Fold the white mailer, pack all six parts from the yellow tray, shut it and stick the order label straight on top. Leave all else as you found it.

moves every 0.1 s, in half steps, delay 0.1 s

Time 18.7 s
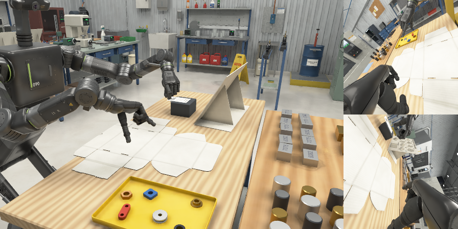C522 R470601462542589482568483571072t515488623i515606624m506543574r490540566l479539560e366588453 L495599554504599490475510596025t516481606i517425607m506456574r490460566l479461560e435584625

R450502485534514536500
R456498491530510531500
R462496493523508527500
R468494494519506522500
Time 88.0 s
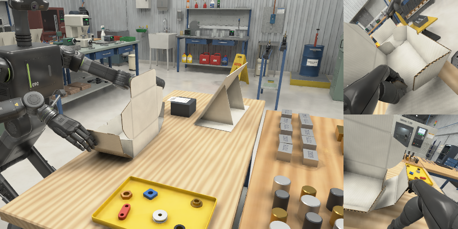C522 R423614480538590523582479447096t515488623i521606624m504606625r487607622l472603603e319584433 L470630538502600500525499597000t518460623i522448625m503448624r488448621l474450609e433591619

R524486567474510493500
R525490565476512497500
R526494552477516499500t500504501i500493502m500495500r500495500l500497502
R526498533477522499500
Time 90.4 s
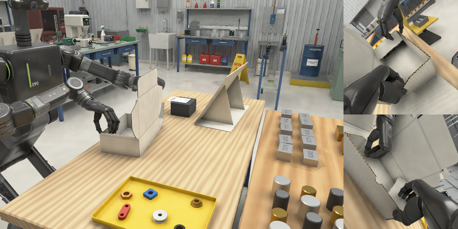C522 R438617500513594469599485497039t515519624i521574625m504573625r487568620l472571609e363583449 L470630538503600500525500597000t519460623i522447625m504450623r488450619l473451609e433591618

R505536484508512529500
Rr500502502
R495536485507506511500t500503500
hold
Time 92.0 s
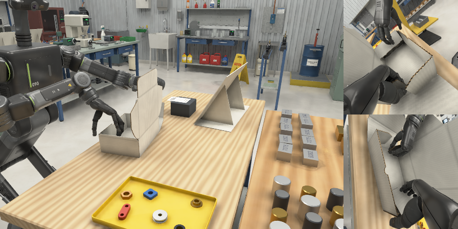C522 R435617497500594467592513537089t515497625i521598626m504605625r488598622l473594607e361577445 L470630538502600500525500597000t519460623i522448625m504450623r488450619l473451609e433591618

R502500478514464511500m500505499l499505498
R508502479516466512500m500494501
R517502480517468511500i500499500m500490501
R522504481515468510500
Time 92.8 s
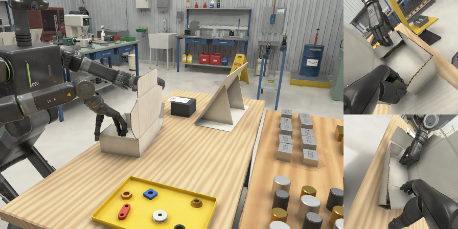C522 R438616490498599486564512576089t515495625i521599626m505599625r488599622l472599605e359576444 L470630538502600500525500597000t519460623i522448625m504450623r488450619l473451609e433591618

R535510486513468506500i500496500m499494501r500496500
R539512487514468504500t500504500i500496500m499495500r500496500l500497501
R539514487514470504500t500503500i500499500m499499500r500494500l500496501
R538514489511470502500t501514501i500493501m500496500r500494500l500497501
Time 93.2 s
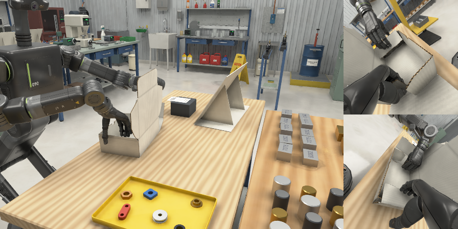C522 R443616488498600495547506588079t515500625i521594626m504594625r488594622l472594607e364577447 L470630538502600500525500597000t519460623i522448625m504450623r488450619l473451609e433591618

R534514491506470502500t501527499i500486501m500492500l500497501
R535512494504470500500t502534496i499481500m500489500r500497500l500498501
R533512493503472502500i499483498m500488499r500495500l500495501
R523516493502482501500t501512496i499484497m500487499r500490500l500490501 L499526502
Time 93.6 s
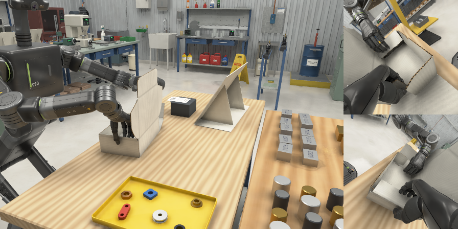C522 R449618486498600501526499597044t518525624i521583626m505586625r488588622l472589609e375576458 L470630538502600500525500597000t519460623i522447625m504450623r488450619l473451609e433591618

R514520497t498508497i499487498r500487500l500487500 L499518502
R506524499t495504499i500493499m499493500 L499508502e502494504
R504528498t496498500i500496500m499495500 L499500502
R502532497r500499500 L500498500
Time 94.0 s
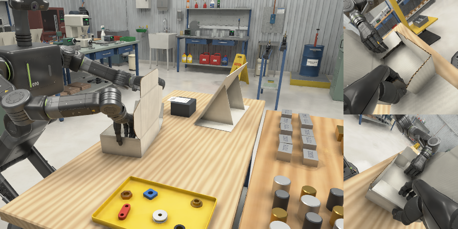C522 R451618486499600503522497597045t517520624i522579625m505581624r488576622l472576609e377576460 L470630539502600501525498597000t518459623i522446625m504450624r488450619l473451609e434590619

R500534496
R499538494r500499500 Lt501475488i498516492r500499501
R497540493 Lt500482492i498513494m501504498l500499500
R496542491
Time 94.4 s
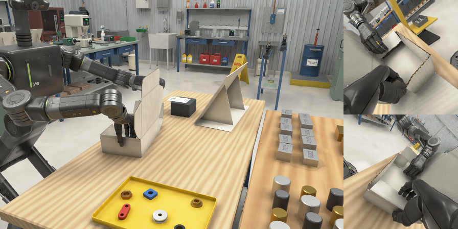C522 R452619487500600504522496597047t516517624i522579625m505580624r488576622l472576609e377576460 L470630539502600501525498597000t518459623i520446625m504449624r488449620l473451609e434590619

R496542488 Lt500480491
R495542485 Lt501477489i500515493m501506497r500501500
R495544485 Lt502474487i500517492
R494546484 Lt502473486i500518492m500507496l500501500
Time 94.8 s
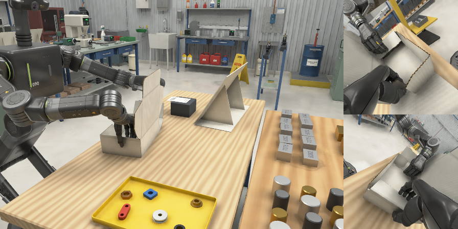C522 R452620487501600505522495598048t516517624i522580625m505581623r488576621l472576609e377577460 L470630539502600501525498597000t518459623i521446625m505449624r488449620l473450609e434590619

R494550484490502508500 Lt502472486m500508496r500502499
R495552482r500499500
R493554481r500499500
Li503519491
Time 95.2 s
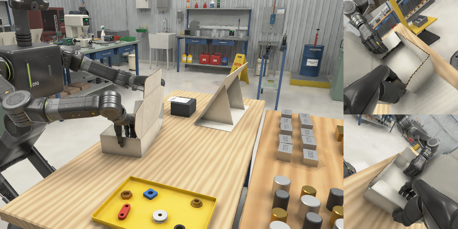C522 R452620486501600506521494598048t515518624i522581625m504582623r488577621l472576609e377577460 L470630539502600501525498597000t517458623i516446625m504449624r488451620l473451609e434590619

Rr500499500
hold
Rr500500501 Lt501473486i499518492
hold
R496542488t500502500l500501500 L498504496
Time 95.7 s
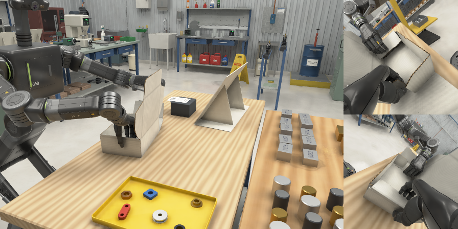C522 R452620486501600507521493597048t515519624i522581625m504582623r488578622l472576609e377577460 L470630539502600501525498597000t519459623i522446625m504449624r488451620l473451609e434590619

R499526494487500509500t500499500i499497500m500497502r500501500l500503500 L498512496
R502508501489498510500t500495500i499499500m500498502r500502500l500505500 L498518496
R504490509490498508500t500495500m500499502r500503500l500505500 L499526497
R505482515491498506500t500495501l500504500 L498530499
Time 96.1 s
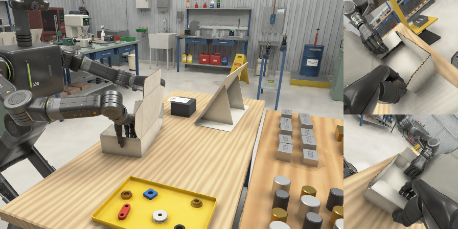C522 R452619487498600504520496598051t515515624i521580625m504581624r488580622l472581609e379576461 L470630538502600500525499597000t520460623i522447625m504450624r488451620l473451609e434590619

R505482518491498504500t500498500m499500501 Lt500471485m501506497
R506486516491500504500
R505492515492500502500t500503500
R504496512t500506500i500498500m500499500r500496500l500496500e503488502
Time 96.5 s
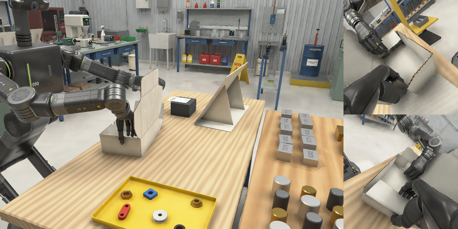C522 R452616489496600499520502598059t515507624i521580625m504581625r488581622l472583609e380574463 L470630538502600500525500597000t520460623i522448625m505451624r488451620l473451609e434590619

Rt500512500i500496500m500498500r500494500l500494500
Rt501520499i500493500m501496499
Rt501527497i500491499m501495499
hold
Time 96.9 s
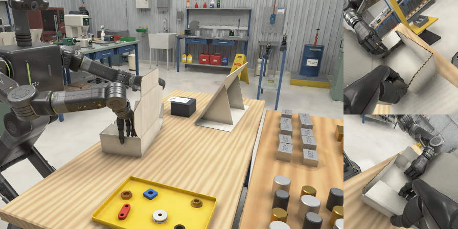C522 R453617489497600498520503598053t515508624i521575625m504578625r488576622l472577609e380573463 L470630538502600500525499597000t520460623i522448625m505451624r488451620l473451609e433590619

Rt501521498i500496500m500499500
Rt500515499i500499500m500501500
Rt500513499i500501500
Rt500510499i500502500m500502500
R501500506497498501500t501519498i500498500m500499500
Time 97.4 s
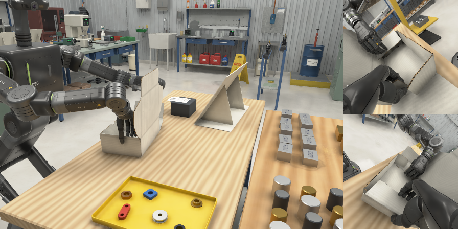C522 R453616489497600498520502598053t515508624i521575625m504578625r488575622l472577609e380573463 L470630538502600500525499597000t520460623i522448625m505451624r488451620l474451609e433590619

R501506498492498502500t501531495i500491499m500496499
R500512493491498504500t502538492i500486498m500493499 L498528503
R500520493492498502500t502536492i500486497 L497522505
R498528492t502538490i500482496m500490498r500497500l500497500 L497518505
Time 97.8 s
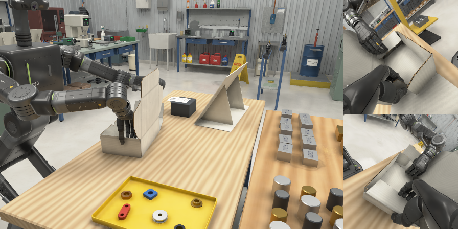C522 R452617488496600495519505598049t516513624i521577625m505579625r488575622l472577609e381572463 L470630538502600500525499597000t520460623i522447625m505451624r488451620l473451609e434590619

R498536489 L498514503
R495544485498500503500 L498510503
R494550480502502504500 L497506501
R495552478505502503500t502532491r500495499 L497504501
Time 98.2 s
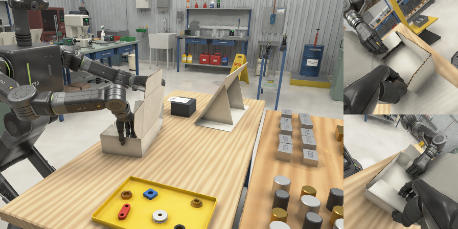C522 R452622485496600496519504598024t516531622i521568624m504571623r488573622l472574609e380575463 L470630539502600501525499597000t520459623i522447625m505451624r488451620l473451609e434590619

R499526487506500499500t502521493i499484496m500491499l500495500
R496520491i499483496m500492499r500496499l500493500
R499520490501500498500t500516495i499483496m500492499r500497500
R499518490t501516495i499483496m500493499l500495500
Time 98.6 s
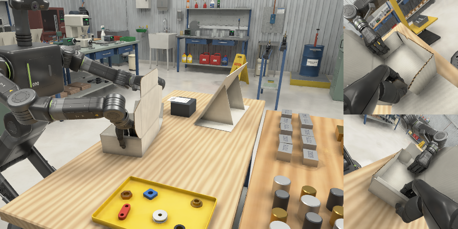C522 R452624483497600500519500598011t517538620i521564623m504565623r488568621l472568609e379576463 L470630539502600501525498597000t520459623i522447625m505451624r488451620l473451609e434590619

Rt501516495m500493499r500497500l500496500
R499514494500500500500t501516494i499484495m500494498r500497500l500495500
Rt501516494i499484495m500493498l501496500
Rm500493498r500497500l501496500
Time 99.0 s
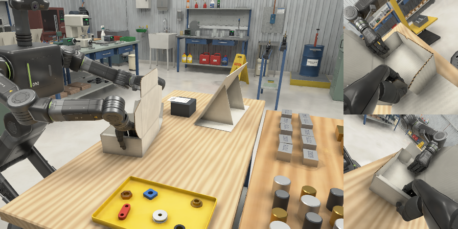C522 R452625483498600501518499598004t516541620i521559624m504561623r488564621l472563609e379576463 L470630539502600501525498597000t520459623i522447625m505451624r488451620l473451609e434590619

Rt501516494 L498504499t499478490i498514494m500504498
R498510499t502517494i500484494r500497499l500498500 L497502493t500492497i499505498m500501499
R498508499t502518493m500493498l500498500 L496496491t500501500i500499500m500499500r500499500
R498506499 L494476494i500499500r500498500l500498500
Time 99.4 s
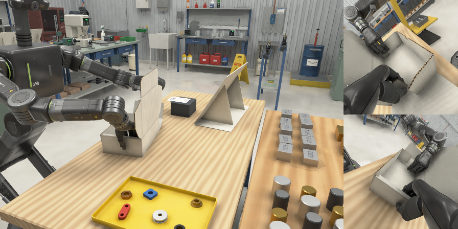C522 R452624483498600501518499598003t516541621i521559624m504560624r488561620l473560609e379576463 L470629538502600501525498597000t520461624i522446625m505450624r488451620l474451609e434590618

R498504499t501519492i499483494m500492497r500499500 L492448497t500501500i500498500m500498500r500497500l499498500
L489416498t500501499i500498499m500497500r500497500l500497500
R496504500t501520491i498483493m501491496l500499500 L483396497t499505500i500494500m500492501r500492501l499493500
R487506499499506502500 L474384488t497511500i499490500m500488501r500491501l499487501
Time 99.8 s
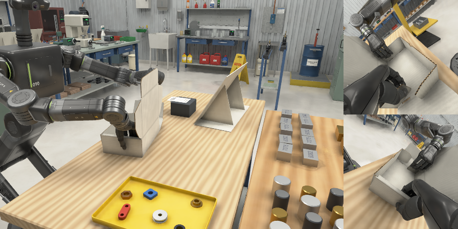C522 R452624483498600501518499598003t516540621i522558625m504559624r488561620l473559609e379576462 L468616537502600501525498597005t520464623i523442625m505446624r488446620l473447609e436585619

R474506500499510502500 L460390477499500497500t495500501i498502500m499501501r499500502l499496501
R467506500499512502500 L433426456494504487500i499505500m499503501r499502501l500505500e509476494
R464506501500514500500 L409466438491510473500i499505500l500507499
R467506503500514500500 L396492425488512466500t499494500i500505500m500505500r500505500l500504499
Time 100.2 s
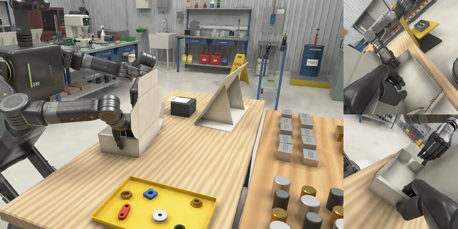C522 R448624483497600501525500597003t516540621i521558625m504559624r488560620l472559609e373579456 L457601530511599498528499596006t515465624i521443625m504445625r487445621l472446609e437580618

R467506503500514500500t502520492i499482493r500499500l501498499 L398498421486512465500t500495500i500505500m500505500l500501500
R469506504499512502500 L406502417489510469500t500495500i500506500
R470506502499512502500e465504473 L416510412490508475500t500495500
R477506502 L428516405t500495499i500503499m500502499
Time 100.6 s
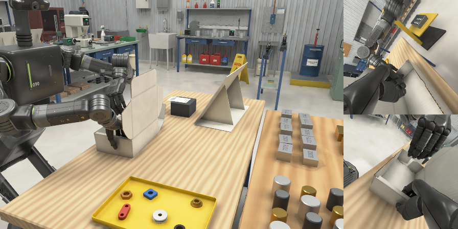C522 R442624485498600501533500594003t515540622i520558625m504558624r488560620l473558609e366581450 L440602513531594490534499594000t515460625i521448626m504449626r487449622l472447609e436583610

Rt503521491m500491496r500499500l500500501 L437520401496502495500t501485494i499509496m500504498
L450520407t503477489i499514494m500506496
L462518422t505469483i498519491m501508495
Rm501491495r500498500l500498499 L478510456m501508496
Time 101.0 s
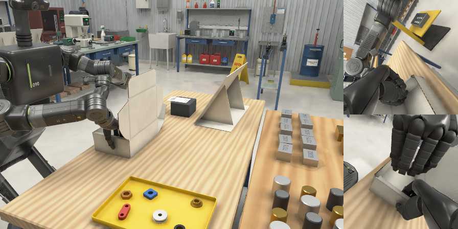C522 R441624485498600501535499594003t515540622i520558625m504558624r488559621l473559610e364581449 L430606494533594488535499594000t515454623i523449625m504451624r487449622l472447609e433584594

L491502485
Lt505473485
hold
hold
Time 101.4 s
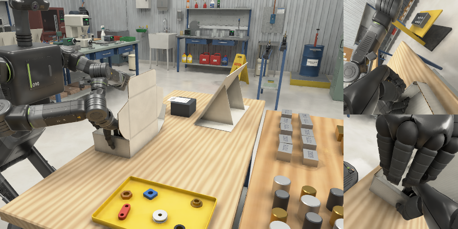C522 R441624485498600501534500594003t515539622i520558625m505558623r488559621l472558609e364581449 L429606492533594488535500594000t514453622i522449626m505451625r487449622l472447609e433584592

hold
L499498502
L496496502
L495494504
hold
Rt504520491m500491495r500498499
